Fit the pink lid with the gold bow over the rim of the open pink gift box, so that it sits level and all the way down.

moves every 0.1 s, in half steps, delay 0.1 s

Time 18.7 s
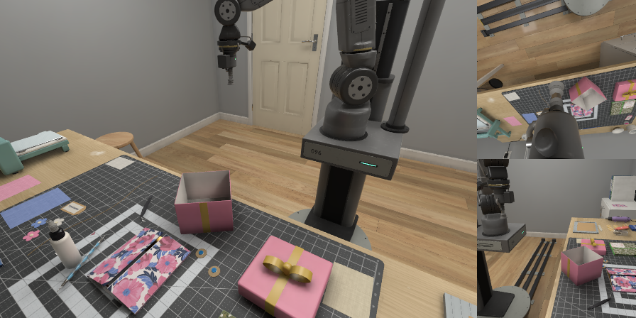C530 R493543444500600500583500444040e576465448

hold
R501500493
R504502480500498500500
R509504458500492500500
R514508434500488500500
R518510415500484500500
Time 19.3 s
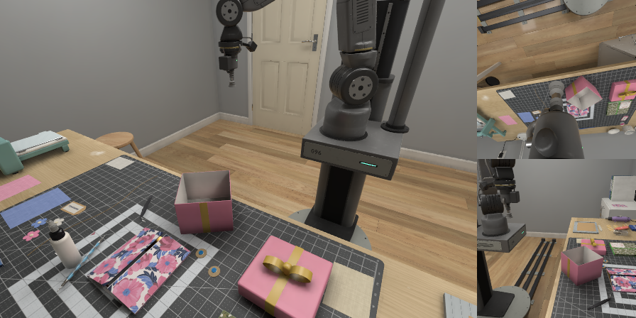C530 R495543438500600500585500448040e576465448

R520512405500480500500
R521516402500476500500
R520520400500474500500
R521520402500472500500
R521522402498470501500
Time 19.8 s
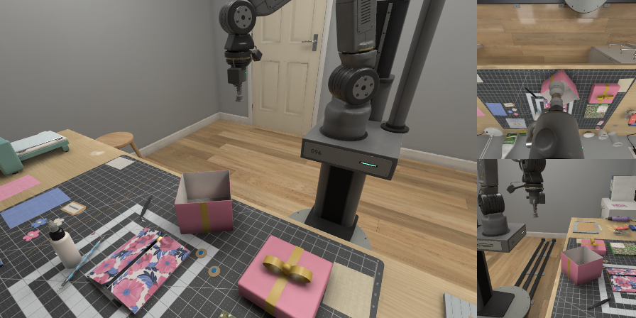C530 R501548411500600501595500468040e575465444

R521524402497470499500
R519526403499470498500
R519530403500468500500
R520532405498468501500
R521534407498468501500
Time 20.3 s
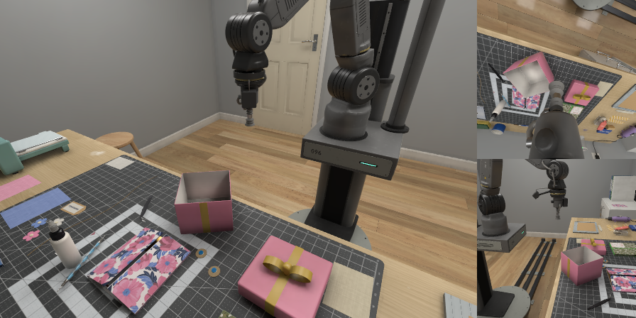C530 R507555383500600500600500497040e567468436

R521538407500470500500
R519542408500470500500
R518544410498472501500
R519548412498474501500
R518552415498476501500
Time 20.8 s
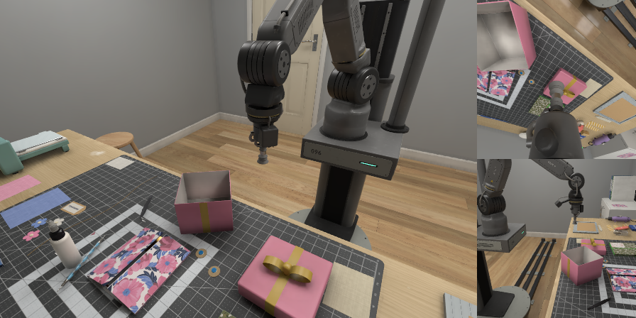C530 R512567358500600500597500526040e556476424

R517558417498478501500
R516562420500482500500
R515566427500488500500
R515572436498494501500
R511566453
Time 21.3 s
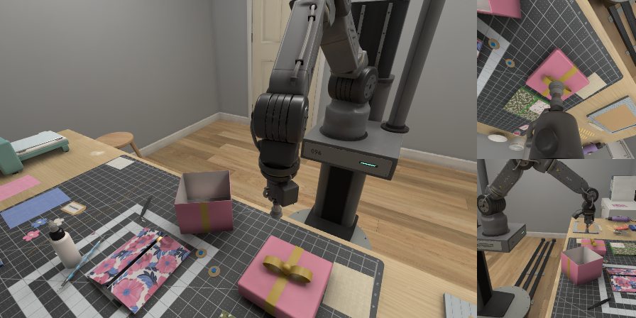C530 R517584336501600500591499542040e548490407

R505554473
R501536488
R500520496
R502508499
R501502502
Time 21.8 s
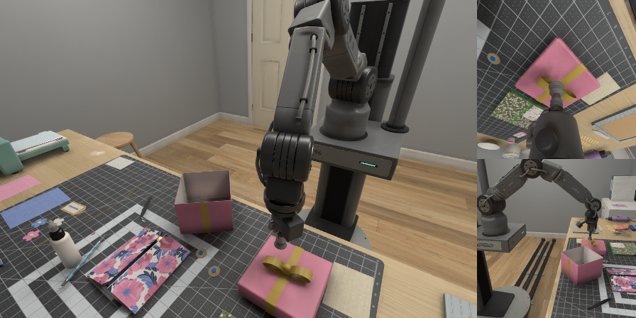C530 R518595330500600500591500542040e546499399

hold
R500500500
R500500500500500500460
R500508500e492506502
R503522503
R503536503
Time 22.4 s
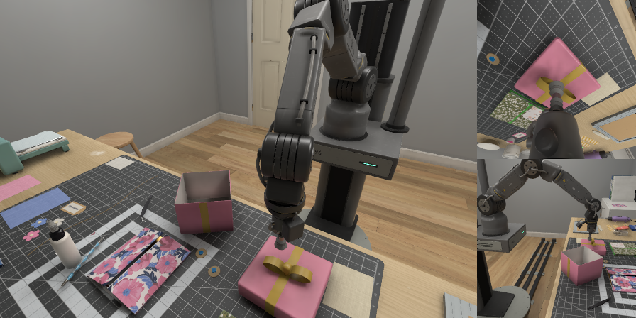C530 R518596330500600500591500542040e545499399

R503544503
R501538502
R500526500
R502512499
R502506499
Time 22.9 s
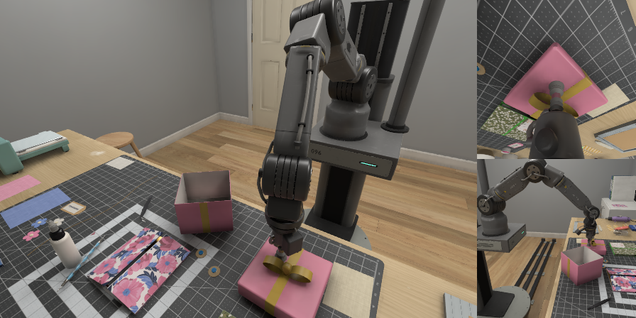C530 R519605331500600500591500542000e543504396

hold
hold
R500494500
R500478500
R500452500
R500428500
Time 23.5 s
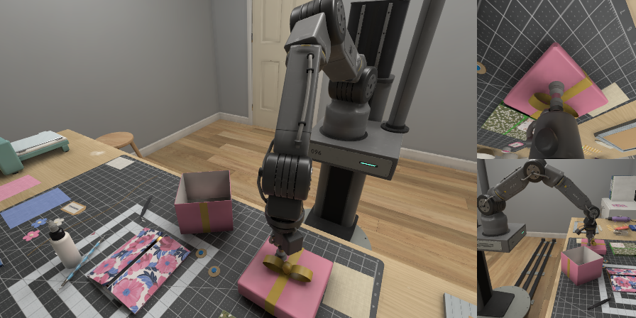C530 R519605331500600500591500542000e544502397

R497414503
R492410510
R484420518
R477436526
R477460526
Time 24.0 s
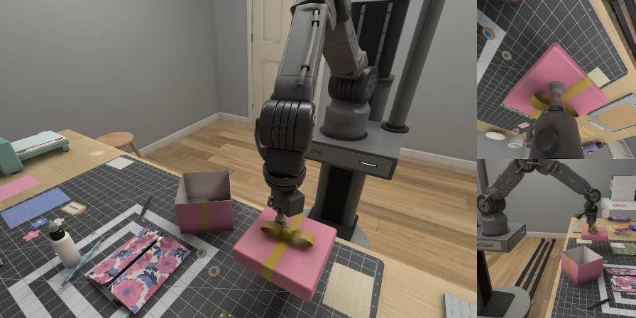C530 R517581333500600500591500542000e547492405

R483482521
R491496509
hold
R500500500
hold
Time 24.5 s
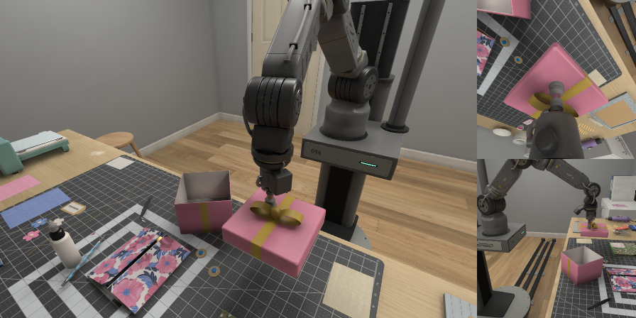C530 R513576337500600500591500542000e547489408

R498500501
R493496508500498500500
R483492516500494500500
R468488530500488500500
R452484544499482498500
R442482555497476497500
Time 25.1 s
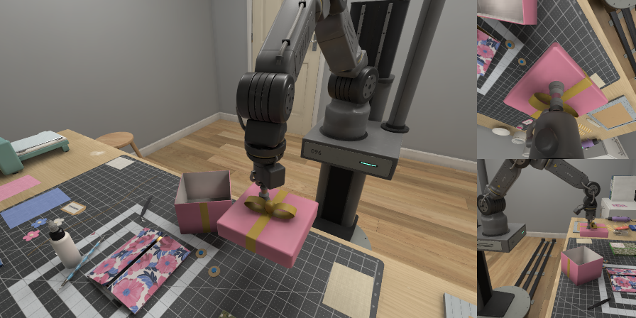C530 R509574341500600500589500546000e546488411

R435484560497470499500
R437486560497468499500
R440486556497466497500
R438488557497466497500
R438492557497468499500
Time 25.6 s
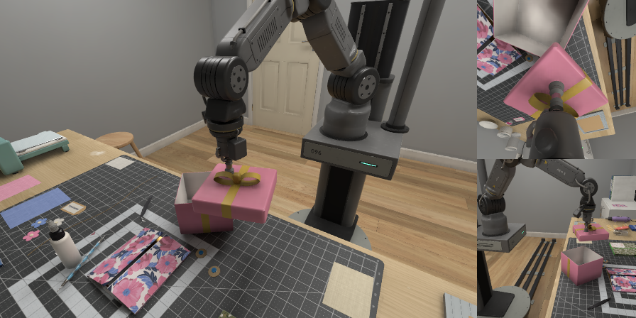C530 R492570357503600497572500570000e540487422

R435496560497470499500
R434498563497470499500
R435506560497476499500
R442518555497484499500
R461528535
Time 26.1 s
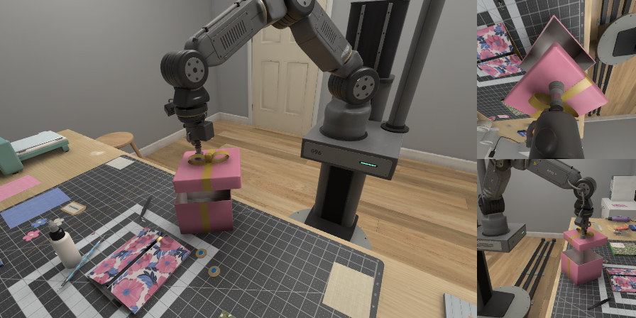C530 R476569372505600496551501586000e532491432

R483532515500498500500
R495526504
R500514500
R500506500
R500502500
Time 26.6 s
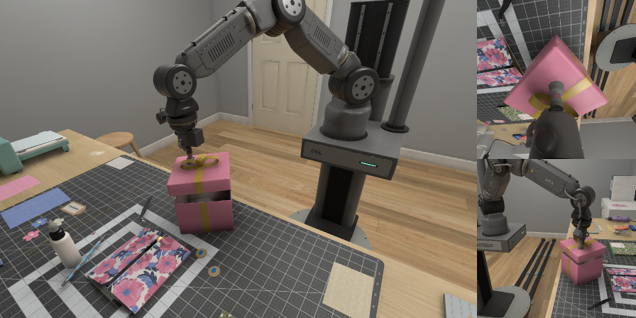C530 R469576379506600495546502589000e528495433

hold
hold
R502506499
R502512499
R500516500501500502500
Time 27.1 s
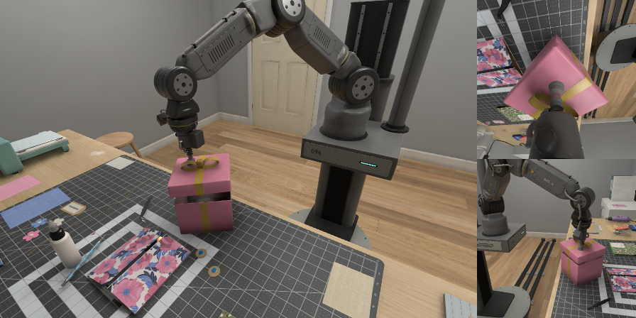C530 R469577379506600495546502589000e528495433

R500518500
R502514499
R502510499
R504506498
R505506496
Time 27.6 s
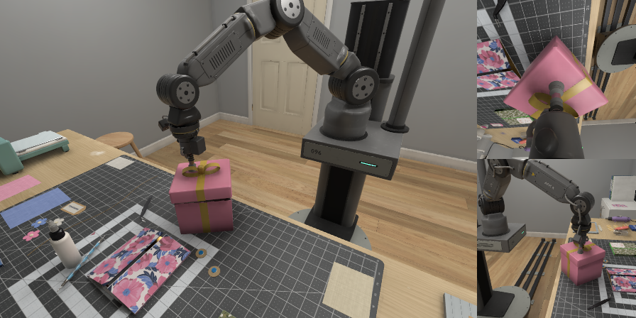C530 R469581378505600496546502589000e528496433

R503508497
R502510499
R500512500501500502500e495506503
R500516500503500505500
R502516499505500506500
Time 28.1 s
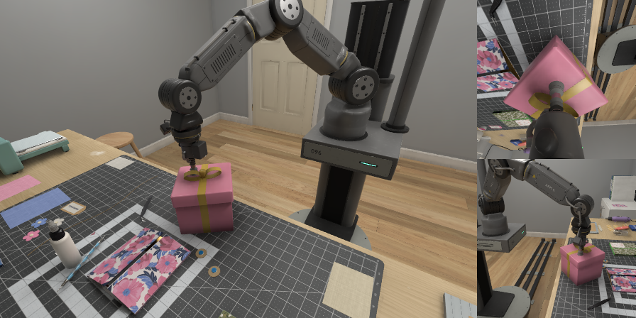C530 R470583378504600496546502589000e527497432

R502514499505500506500
R500514500504500505500
R500514500
R500510500
R500504500
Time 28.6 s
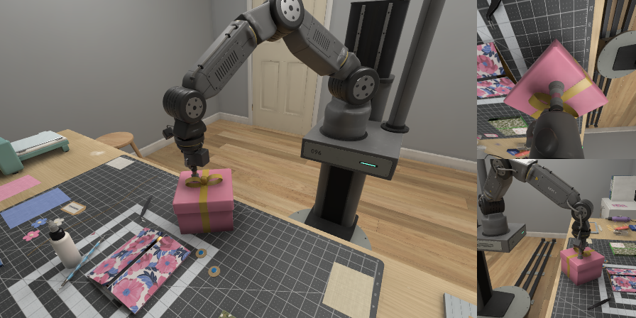C530 R470588378500600500546500589000e527498430

R500504500
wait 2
R500502500500500500530
hold
R500498500
R500492500
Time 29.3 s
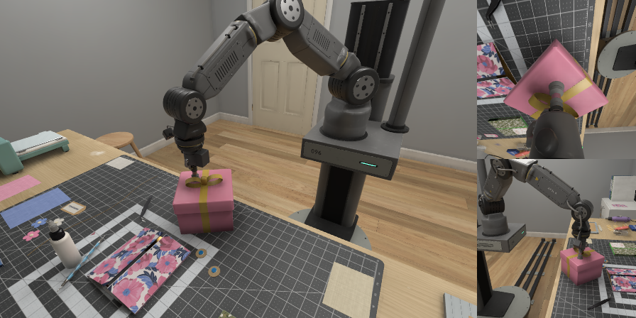C530 R470588378500600500546500589040e527498430

R500476500
R503460501
R510440507
R519422513
R532418521
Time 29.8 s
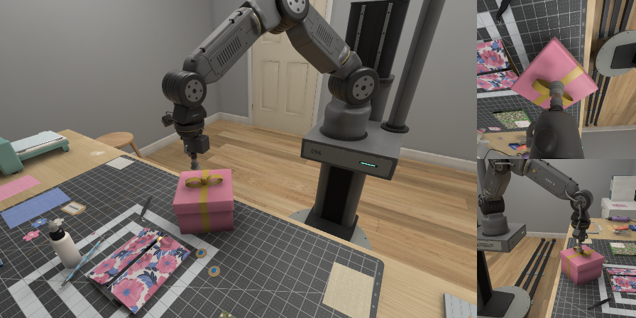C530 R471577379500600500546501589040e530493432

R539426524
R537446523
R528468518
R515486509
hold
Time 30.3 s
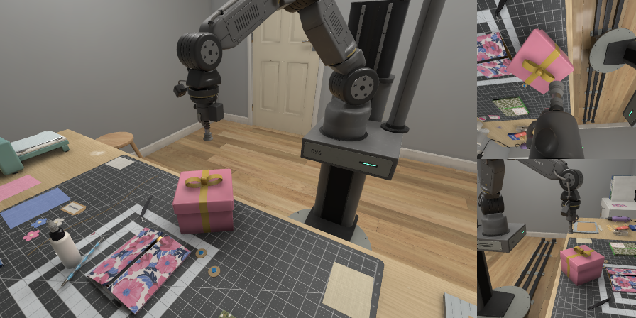C530 R480562384499600500546501589040e542481438

hold
hold
hold
hold
hold
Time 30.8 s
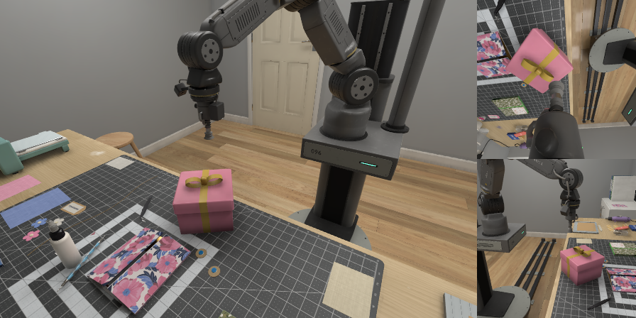C530 R480561384500600500546500589040e542481438

hold
hold
hold
hold
hold
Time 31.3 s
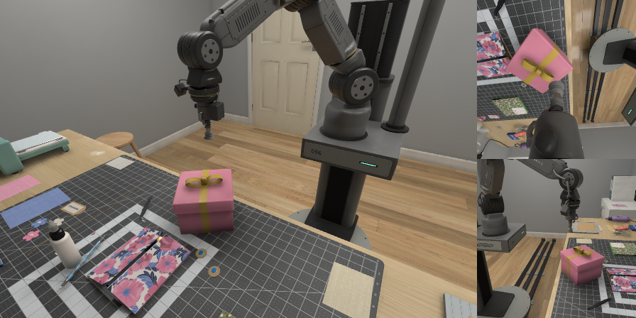C530 R480561384500600500546500589040e542481438

done
